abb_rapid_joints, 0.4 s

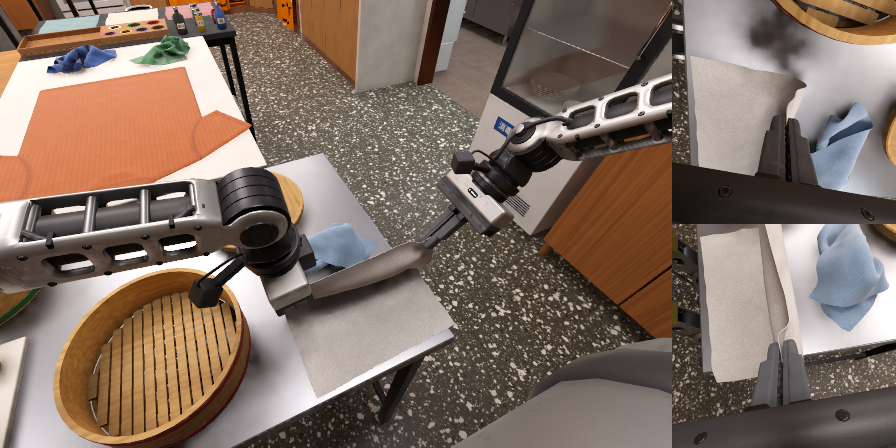R joints -54 110 13 100 -28 43 -115, 365 -321 891, 6 62 -78, 100 2 9, 2. L joints 78 7 -97 99 71 -78 6, 360 -70 896, 9 -11 -99, 100 3 9, 2. Torso joints 449. Base. Head -24 48. Camera 112 -32 1321, 61 -27 -74, -41 -91 0
T_ROB_R: MoveAbsJ [-53.5,110.2,12.8,100.1,-28.0,43.3,-114.6], vmax, fine, tool0;
T_ROB_R: g_MoveTo 1.8;
T_ROB_L: MoveAbsJ [78.3,7.0,-97.3,99.4,71.1,-77.8,6.1], vmax, fine, tool0;
T_ROB_L: g_MoveTo 1.8;
Set_torso [449.5];
Set_base [0.0,0.0,0.0];
Set_head [-24.0,48.1];

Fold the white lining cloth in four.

T_ROB_R: MoveAbsJ [-45.6,102.4,4.5,105.7,-35.3,39.0,-115.8], vmax, fine, tool0;
T_ROB_R: g_MoveTo 0.4;
T_ROB_L: MoveAbsJ [78.0,5.5,-101.9,105.8,63.5,-77.7,15.3], vmax, fine, tool0;
T_ROB_L: g_MoveTo 0.4;
Set_torso [448.6];
Set_base [-0.2,0.0,0.0];
